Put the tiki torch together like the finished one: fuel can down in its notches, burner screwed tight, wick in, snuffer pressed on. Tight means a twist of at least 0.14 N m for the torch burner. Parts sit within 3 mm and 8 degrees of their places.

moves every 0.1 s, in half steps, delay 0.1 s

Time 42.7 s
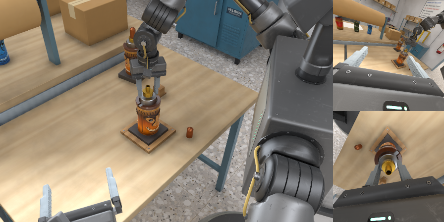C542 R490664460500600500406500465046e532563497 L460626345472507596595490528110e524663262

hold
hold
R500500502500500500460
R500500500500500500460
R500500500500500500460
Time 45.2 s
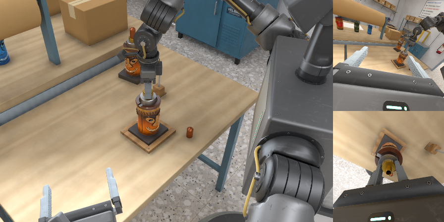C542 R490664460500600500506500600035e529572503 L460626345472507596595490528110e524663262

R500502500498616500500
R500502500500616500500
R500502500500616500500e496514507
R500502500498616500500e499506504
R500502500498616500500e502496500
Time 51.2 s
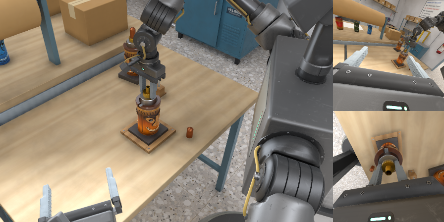C542 R490665460500600500430500571034e529570502 L460626345472507596595490528110e524663262

R502500500500616500500e498514509
R502500500500618500500
R502500500500616500500
R500500500500616500500e496514509
R500500500500616500500
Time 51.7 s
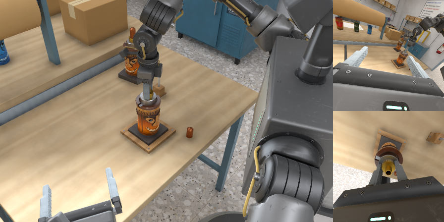C542 R490665460500600500526500597034e528575505 L460626345472507596595490528110e524663262

R500500500500616500500
R500500500500616500500e502496500
R500500500500616500500
R500500500500616500500e500500502
R500500500500616500500
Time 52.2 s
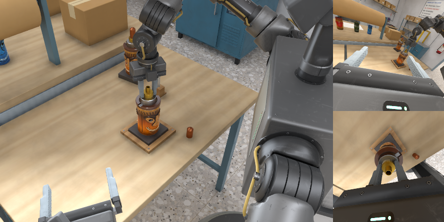C542 R490665460500600500596500527034e528576505 L460626345472507596595490528110e524663262

R500500500500616500500e501492498
R500500500500618500500
R502500501500618500500e501504504
R500500502500618500500e504496499
R500500502500610500500e503492497
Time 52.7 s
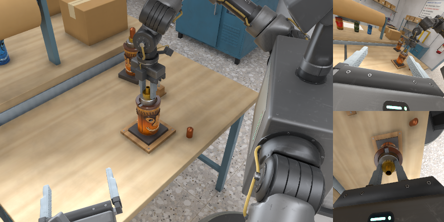C542 R490665460500600500572500430034e527577506 L460626345472507596595490528110e524663262

R500500500500574500490
R500500500500530500490
R500500500500506500490
hold
hold
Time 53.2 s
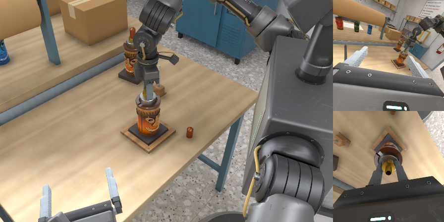C542 R490665460500600500527500404035e528576505 L460626345472507596595490528110e524663262

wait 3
R500500500500514500500
R500500500500526500500
R500500500498520500500
R500500500498508500500
hold
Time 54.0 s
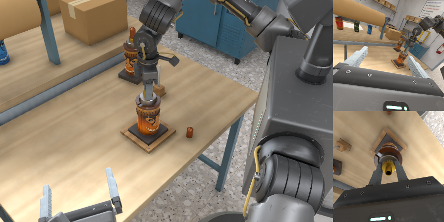C542 R490665460500600500517500401035e528577506 L460626345472507596595490528110e524663262

hold
R500500500500504500516 L506508515494500500491
R500500500500496500500 L514520531487502497481
R500500500500456500500 L522532554481504497500
R500500500500412500500e504484491 L528544571474504494475
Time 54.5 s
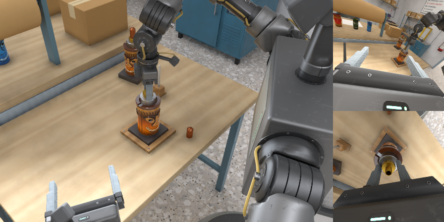C542 R490665460500600500521500402049e528577506 L462629349473513595596490528099e523662262

R500500500500388500500 L536550584467506494500
R500500502500386500500 L539552587466506494491
R500500502500386500500e506482490 L539554587464504495500e420454533
R500498502500392500500 L538556585464504495490e400472562
R500488500500430500500 L539554587463506493500e387468582
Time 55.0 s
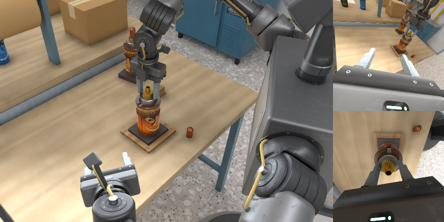C542 R490665460500600500593500463050e529573504 L471642371479541588596493526065e510651264

R500474500500472500500 L539554587463506493491e385450593
R501460506500492502500 L538552585464506495500e391436606
R505450513502494501497 L540552585464506495493e398430619
R509452529505486503500 L540552585463506493500e407424631
R511462545507476502500 L537550579466506494500e425424635
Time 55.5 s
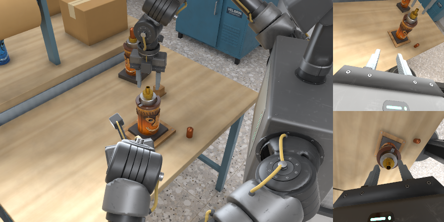C542 R491656462499600501599501487048e533566503 L480656394486568572597495523046e481638289

R515476558509470504496 L530540562472504495500e449434608
R518486563511468503493 L521528544479502497500e468448578
R521492565512466505500 L512514524e485466547
R519498565512466505497 L506508509496502499500e495482520
R519502567512466505500 Le499488504
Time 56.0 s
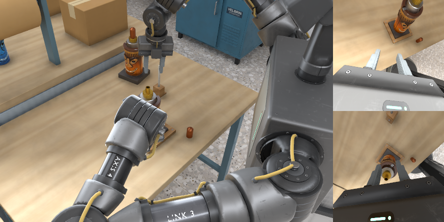C542 R495652478494599509599505516038e542561509 L486664407490581558598496521046e469623314

R519506567511464503496 L500500500
R519512567511464503500
R517514566510466506500
R517518566510466506500
R514520564512466505500
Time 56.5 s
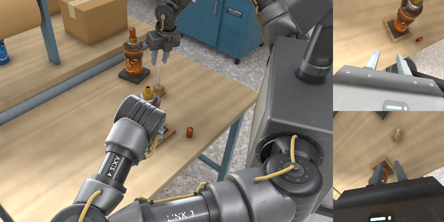C542 R499654495486598515589506546033e552562520 L486664407491581558598496521046e469623314

R512524563512466505500e530538554
R509528562512464505500
R507534560512464505500
R505536554512466505500
R503536545512466505500e526544539
